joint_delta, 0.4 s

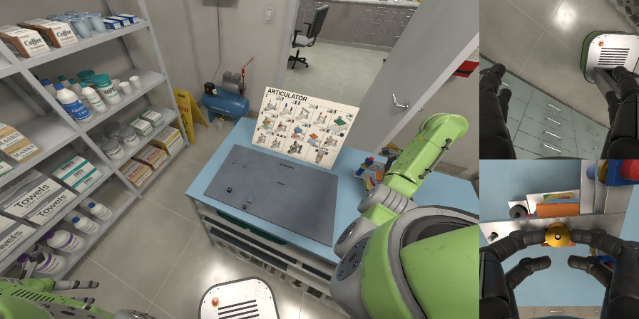R joints 56 39 23 53 113 151 94, 387 -679 111, -4 -6 -100, 83 -56 0, 23, tips 18 -20 131, 18 19 131, -18 18 131, -18 -18 131. L joints 65 -51 90 78 107 163 131, 202 461 87, 0 0 -100, 0 -100 0, 126, tips 18 74 147, 18 -74 147, -18 -74 147, -18 74 147. Torso joints 755. Base. Head -10 50. Camera 108 -15 697, 63 -11 -77, -17 -98 0

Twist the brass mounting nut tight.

R500500500500500500500502t500498500i500500500m500492500r500508500 B500500500
